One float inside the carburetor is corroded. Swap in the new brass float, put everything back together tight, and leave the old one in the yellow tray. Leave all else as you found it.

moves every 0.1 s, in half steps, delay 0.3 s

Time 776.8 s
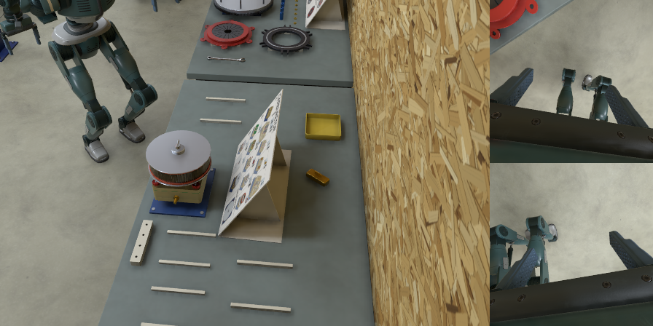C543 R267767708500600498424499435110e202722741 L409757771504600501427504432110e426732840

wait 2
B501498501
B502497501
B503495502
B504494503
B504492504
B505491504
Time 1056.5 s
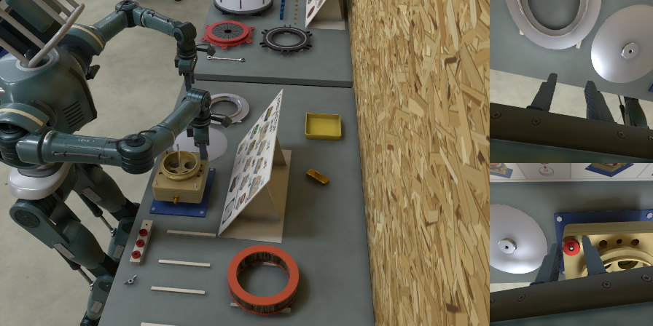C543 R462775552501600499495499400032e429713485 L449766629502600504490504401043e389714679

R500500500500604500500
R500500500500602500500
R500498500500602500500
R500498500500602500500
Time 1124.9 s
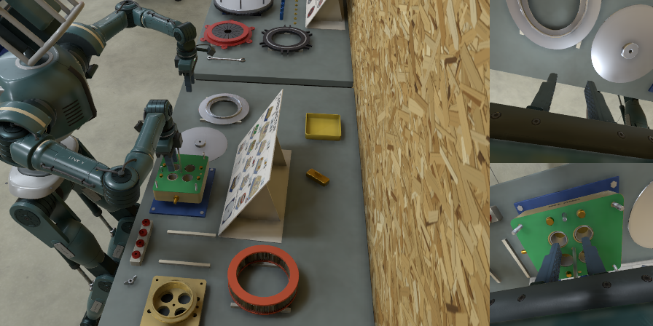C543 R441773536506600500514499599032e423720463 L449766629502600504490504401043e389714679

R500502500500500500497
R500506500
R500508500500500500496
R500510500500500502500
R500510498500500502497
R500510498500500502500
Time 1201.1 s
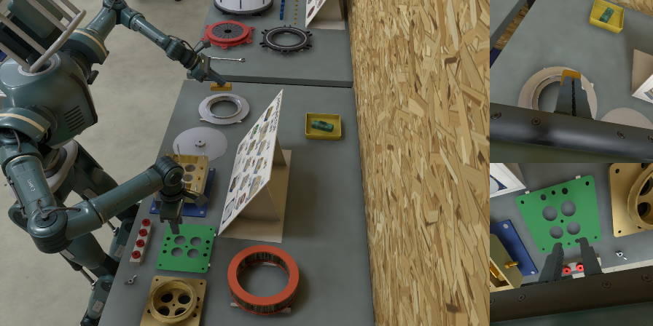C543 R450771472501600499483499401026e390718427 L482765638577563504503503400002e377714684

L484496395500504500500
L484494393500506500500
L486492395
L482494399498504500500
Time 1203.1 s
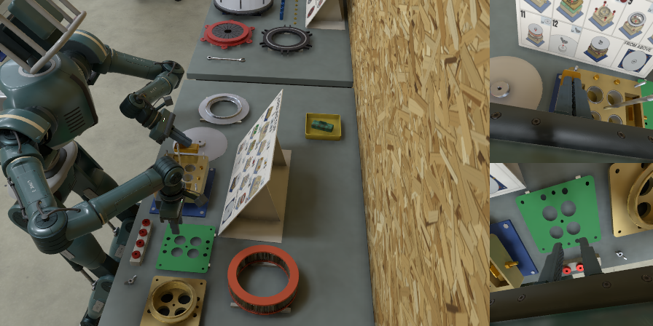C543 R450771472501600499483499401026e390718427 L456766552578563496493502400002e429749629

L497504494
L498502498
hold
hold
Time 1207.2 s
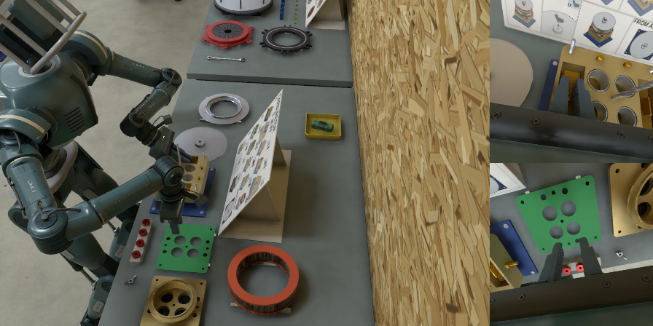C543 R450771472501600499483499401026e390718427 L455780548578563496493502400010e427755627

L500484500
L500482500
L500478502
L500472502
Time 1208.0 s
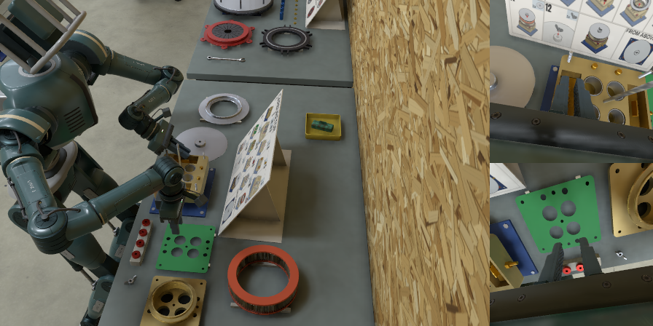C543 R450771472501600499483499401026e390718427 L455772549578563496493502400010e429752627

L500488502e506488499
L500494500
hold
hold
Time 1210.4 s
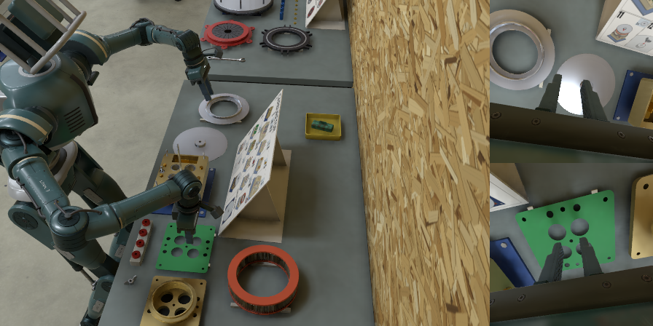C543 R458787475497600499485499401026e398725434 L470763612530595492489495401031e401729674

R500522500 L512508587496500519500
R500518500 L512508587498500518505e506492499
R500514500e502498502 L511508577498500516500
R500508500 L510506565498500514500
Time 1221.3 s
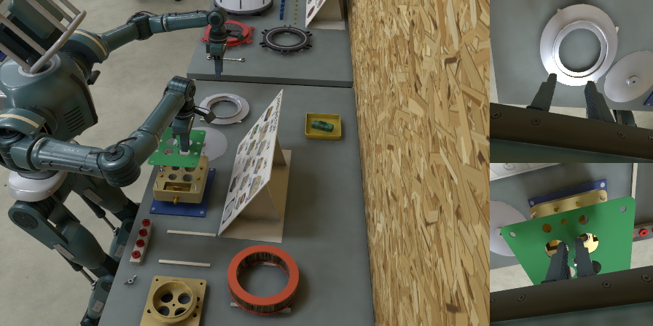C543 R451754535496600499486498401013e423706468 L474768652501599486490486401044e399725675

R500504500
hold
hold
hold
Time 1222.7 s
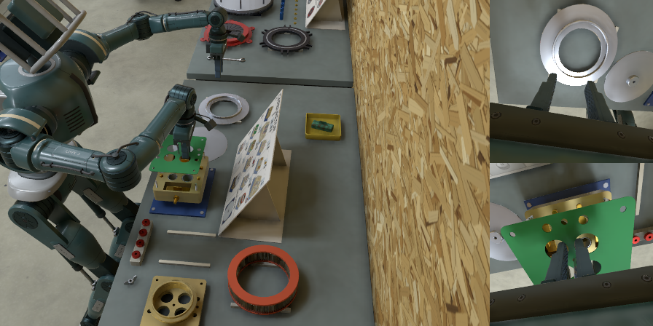C543 R451761535496600499486498401013e423710467 L474768652501599486490486401044e399725675

R498520498e500506496
R498522500500500500500 Le502510500
R500518500e500506498
R500520500
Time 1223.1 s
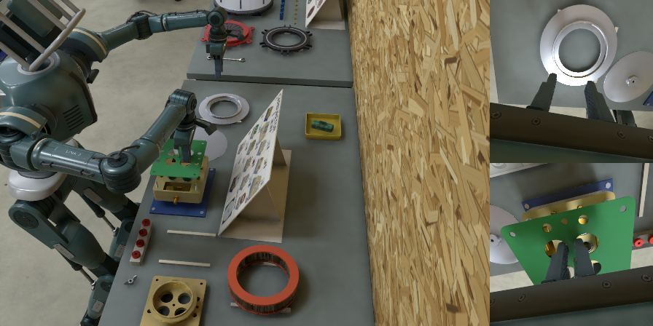C543 R451766535496600499486498401013e423711467 L474768652501599486490486401044e399725675

R500516500
R500516500
R500510500
R500506500
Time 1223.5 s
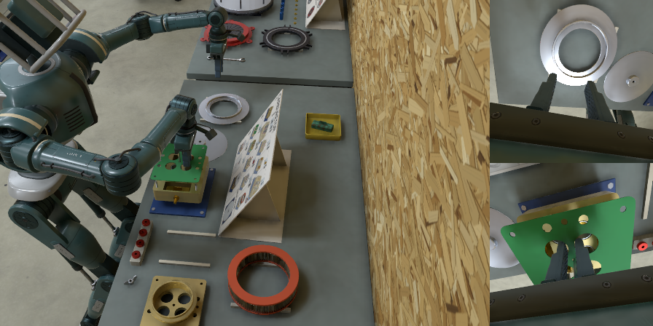C543 R451770535497600499486498401013e423713467 L474768652501599486490486401044e399725675

R500502500
hold
hold
hold
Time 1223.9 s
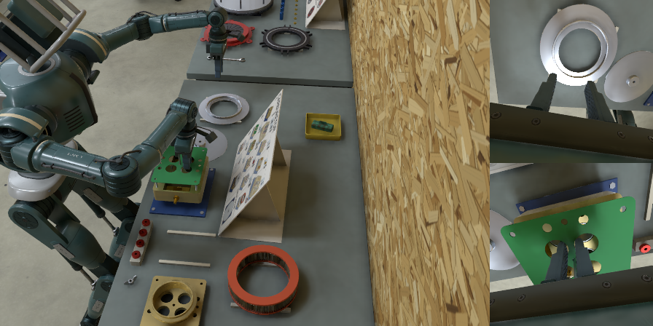C543 R451772535497600499486498401013e423715467 L474768652501599486490486401044e399725675

R500500500
R500502500
R500504500
R500506500
R500506500
R500506500
R500504500
R500504500
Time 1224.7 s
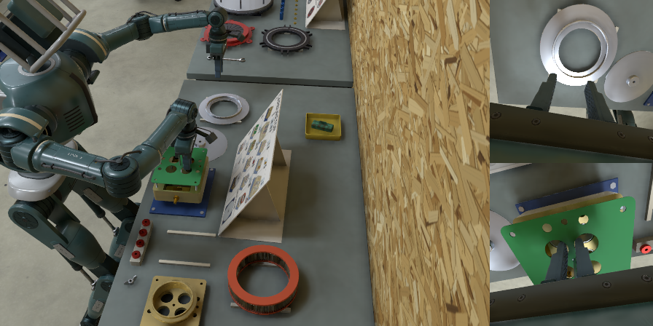C543 R451773535497600499486498401013e423715467 L474768652501599486490486401044e399725675

R500506500
R500506500
R500504500
R500502500
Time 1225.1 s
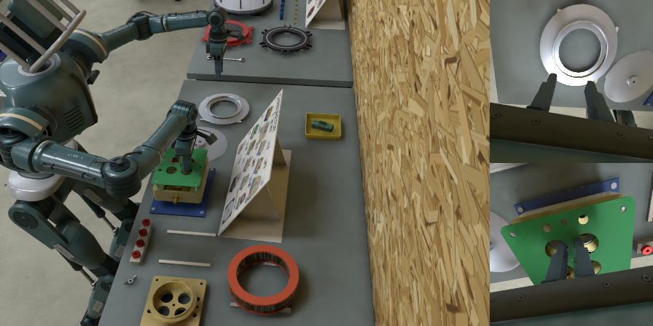C543 R451774535497600499486498401013e423716467 L474768652501599486490486401044e399725675

hold
hold
R500500500
R500502500
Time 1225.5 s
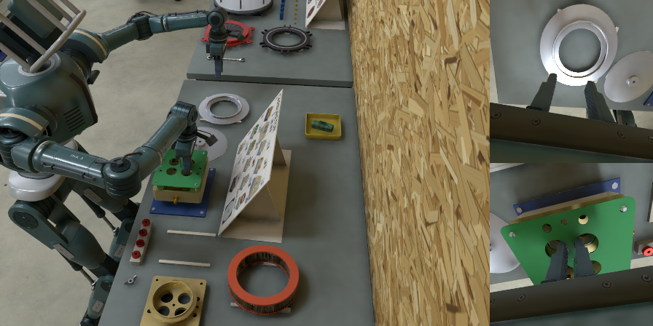C543 R451775535497600499486498401013e423716467 L474768652501599486490486401044e399725675

R500506500
R500508500
R500508500
R500508500
R500510500
R500510500
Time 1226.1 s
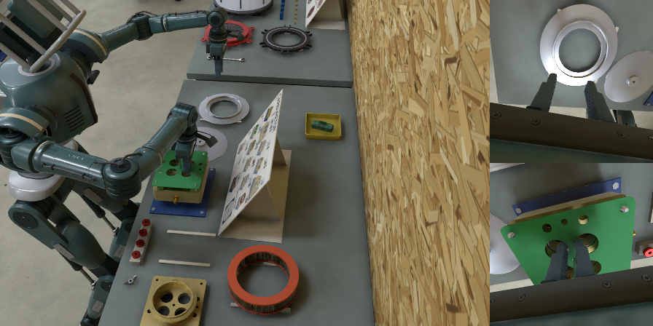C543 R451776535497600499486499401013e423717467 L474768652501599486490486401044e399725675

R500508500
R500508500
R500506500
hold
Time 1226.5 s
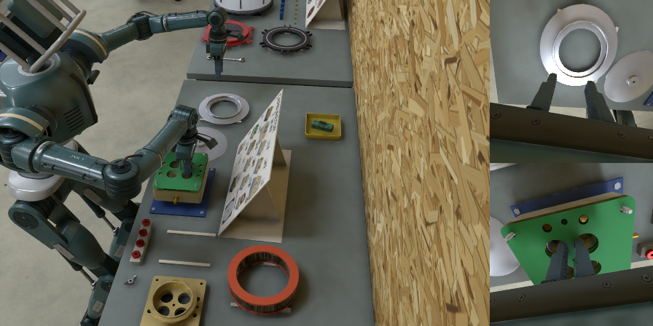C543 R451778535497600499486498401013e423718467 L474768652501599486490486401044e399725675

hold
R500500500500500500513
hold
hold
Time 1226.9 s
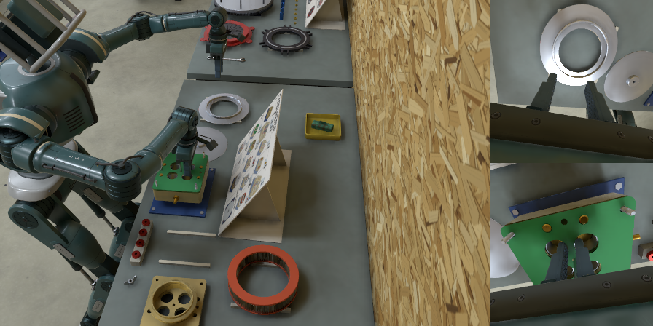C543 R451780535497600499486498401013e423719467 L474768652501599486490486401044e399725675

hold
hold
hold
R500498500
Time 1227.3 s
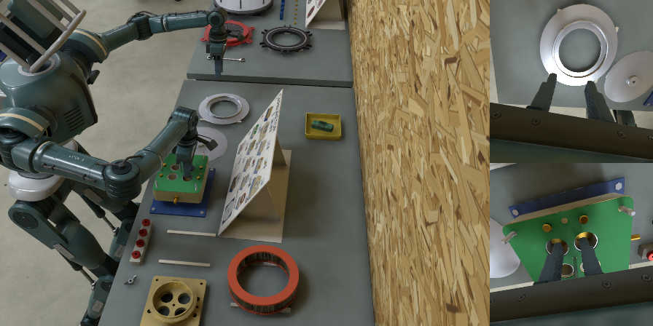C543 R451780535497600499486498401026e423719467 L474768652501599486490486401044e399725675

R500496500
R500492500
R500488500
R502484500
R502482498
R502478498
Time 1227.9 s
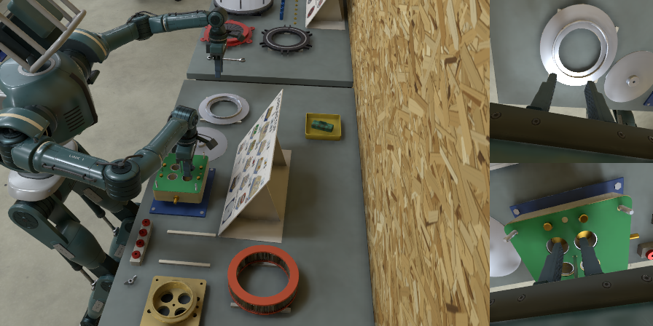C543 R451778535497600499486498401026e423718467 L474768652501599486490486401044e399725675

R502474498
R504472496
R504472496
R502474496
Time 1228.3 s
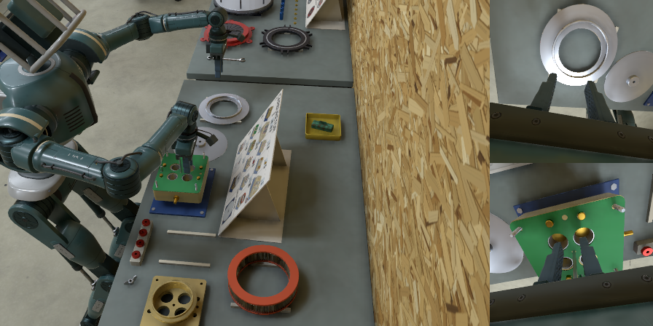C543 R451774535497600499486498401026e423716467 L474768652501599486490486401044e399725675

R502476498
R502484498
R502490500
R500496500
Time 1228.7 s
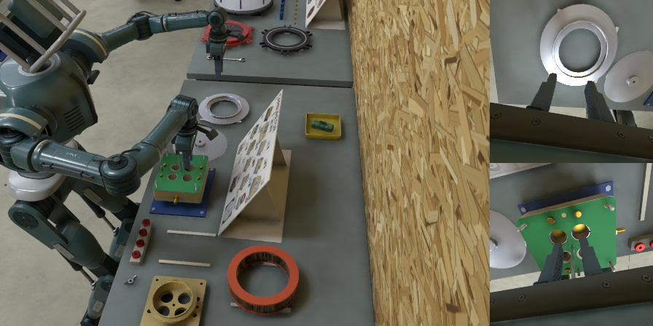C543 R452768534497600499486498401026e423713466 L474768652501599486490486401044e399725675

hold
hold
hold
R500500496500504500500
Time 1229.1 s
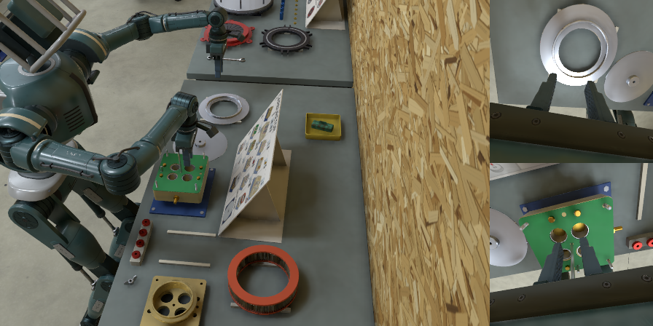C543 R452766534497600499486498401026e423712466 L474768652501599486490486401044e399725675

R499500490500508500500
R500498480500514500500
R501498470500522500500
R500498462500528500500
R497498460500532500500
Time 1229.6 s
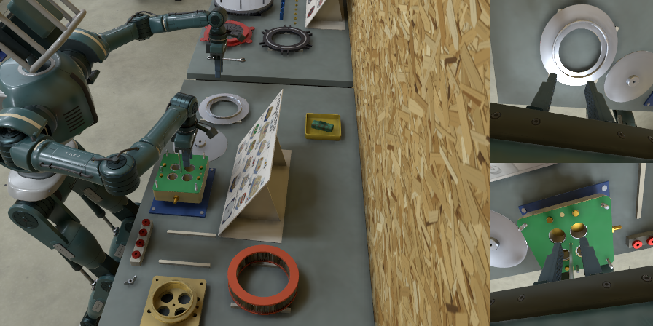C543 R452766532497600499481498402026e422712464 L474768652501599486490486401044e399725675

R497496458500534500500
R499496456500534500500
R499498456500532500500
R499498458500532500500
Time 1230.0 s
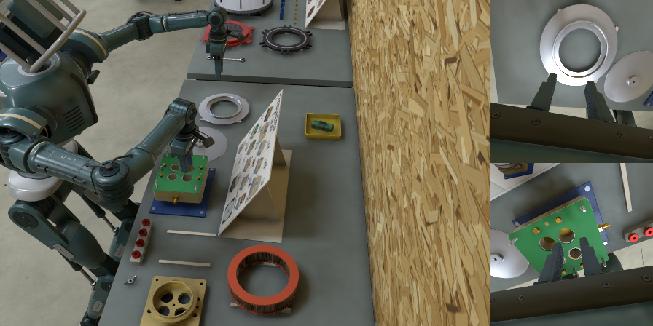C543 R452766525497600500463499407026e419712458 L474768652501599486490486401044e399725675

R499496458500534500500
R499496458500534500500
R499496458500532500500
R499496458500532500500
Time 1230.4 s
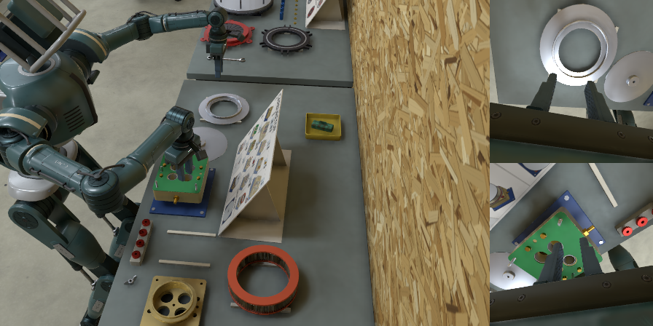C543 R451765516497600501441499420026e414712450 L474768652501599486490486401044e399725675

R497498456500534500500
R497500456500534502500
R497502458500534502500
R497504458500536500500e475494475
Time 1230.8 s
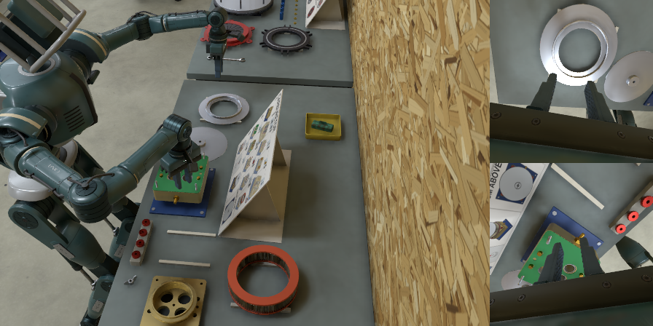C543 R451764507497600502422499437026e409712443 L474768652501599486490486401044e399725675

R495506458500536500500 Le502504500
R495508456500536500500e473500475
R497508456500536500500 Le502508500
R497504458500536500504e471498477
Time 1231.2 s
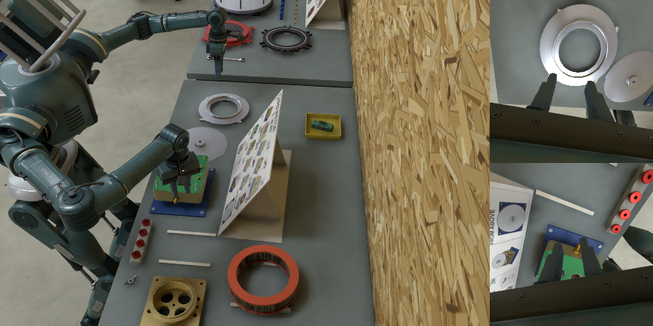C543 R451764497498600503408499461026e403711437 L474768652501599486490486401044e399724675

R493508457500536502500
R495504458500536500500
R495508456500536500500
R497506458500536500500
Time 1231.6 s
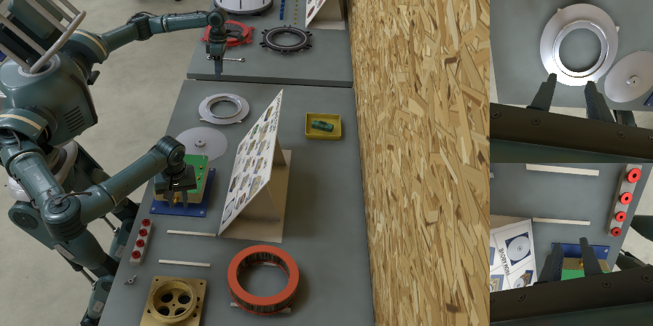C543 R450766488498600504401499488029e397713432 L474768652500599486490486401044e399726675

R497506458500538500500
R495506456500538500503
R495506456502536500500
R497506456502536500500
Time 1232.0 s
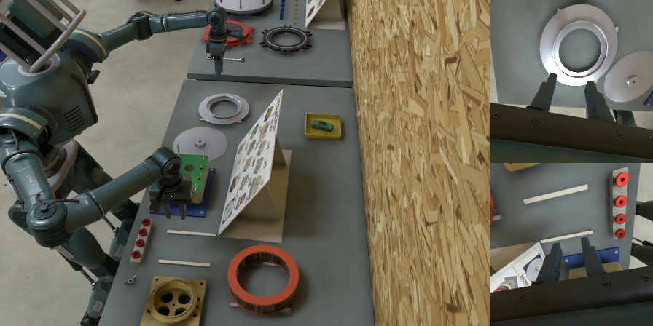C543 R449767478499600504401498516030e390713427 L474768652501599486490486401044e399725675

R497506456500536500496
R497506458500536500500
R497508458500536500500
R497508456500538500500
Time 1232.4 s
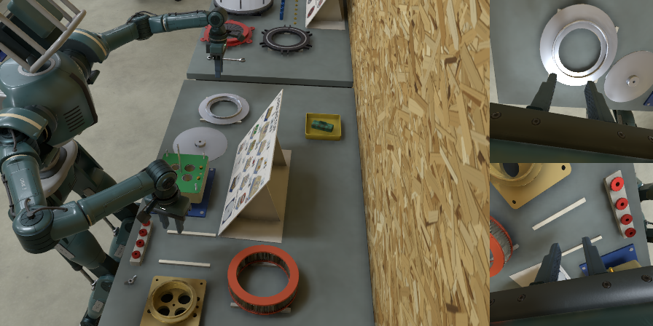C543 R449769468501600505410498544033e384713424 L474768652501599486490486401044e399725675

R495508456500538500500
R495506458500536498500
R497506458500536498504
R497506456500536500500
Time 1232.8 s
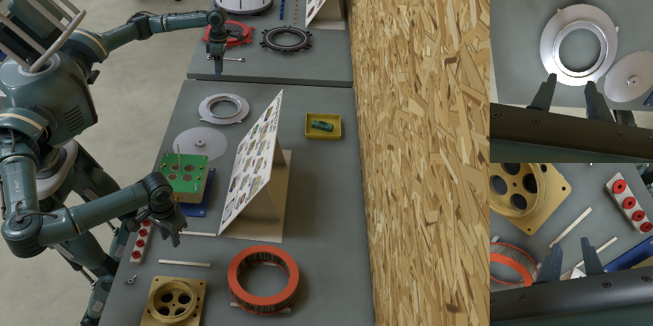C543 R448770459502600505426498567029e378714421 L474768652501599486490486401044e399725675

R495506456500536500500
R495506458500536500500
R495506458500536500500
R495508456500536498500
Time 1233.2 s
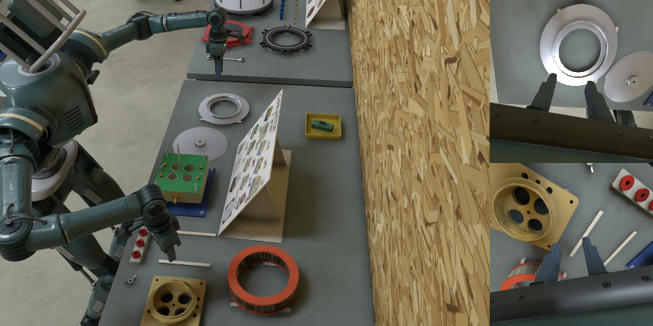C543 R448772449504600504448498585033e373715420 L474768652501599486490486401044e399725675

R497510458500534498500
R498514464500532500503
R499524472500528500500
R497532476500522500496
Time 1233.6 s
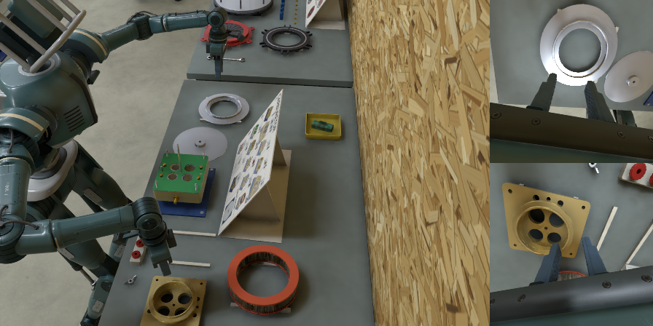C543 R447773439506600503474498597033e369715418 L474768652501599486490486401044e399725675

R498536480500518500500
R498540484500516500500
R498542486500516500500
R498542486500516500500
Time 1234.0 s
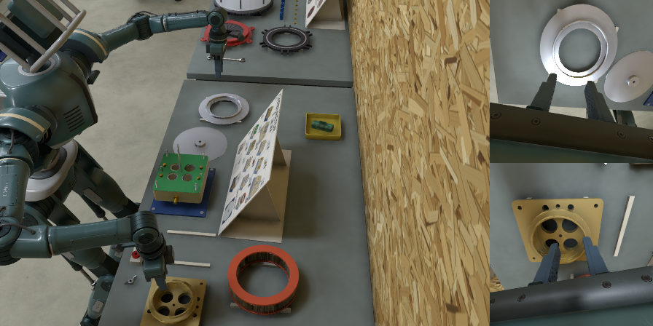C543 R446778432507600502495498600032e367716418 L474768652501599486490486401044e399725675

R499538488500514500500
R499532490498510500500
R499522494498508498500e504498500
R500514496
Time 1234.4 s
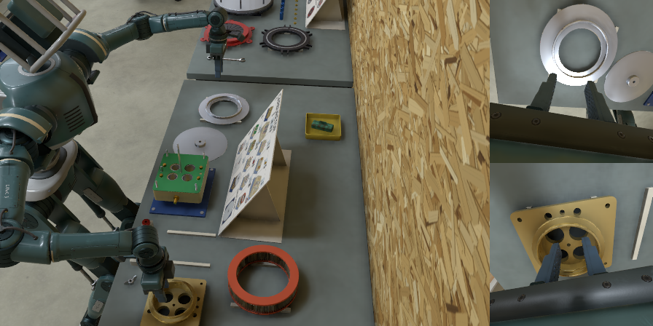C543 R446787428507600502508498600032e367718418 L474768652501599486490486401044e399725675

R502504498500502500500
hold
R500500500
hold
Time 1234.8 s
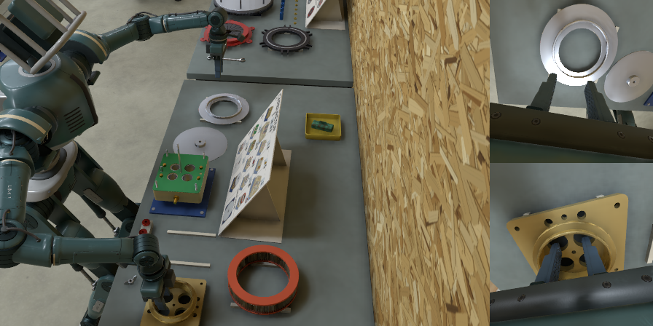C543 R446793427507600500514499599032e368718418 L474768652501599486490486401044e399726675

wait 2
R500502500
R498504500
R498506500
R498508500
R498510500
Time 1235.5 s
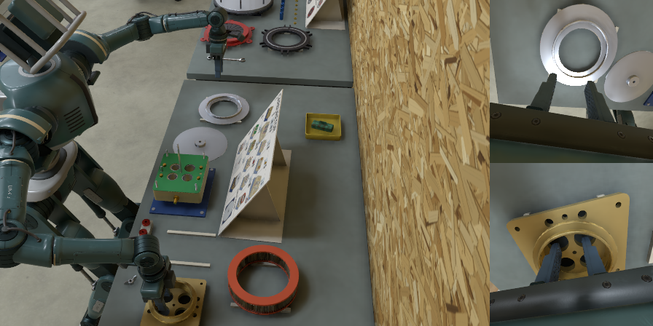C543 R446793427507600500515499599032e368718418 L474768652501599486490486401044e399726675

R500510500
R500510500
R500510500
R500510500
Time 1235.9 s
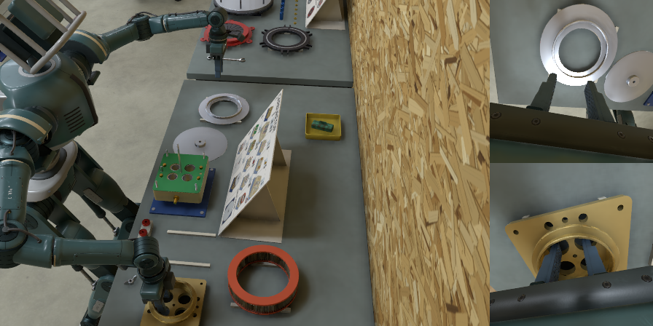C543 R445795427507600500515499599032e368719418 L474768652501599486490486401044e399726675

R500508500
R500508500
R500506500
hold
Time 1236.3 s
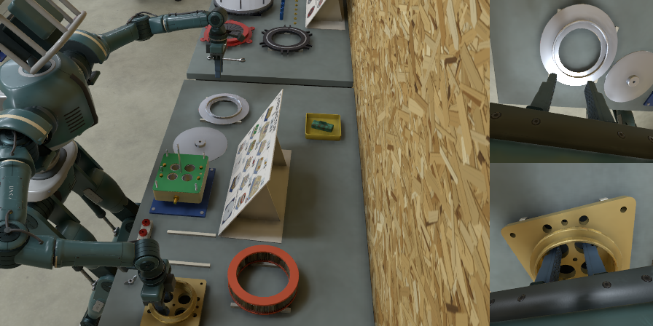C543 R445797427507600500514499599032e369719418 L474768652501599486490486401044e399726675

hold
R500502502
hold
hold
hold
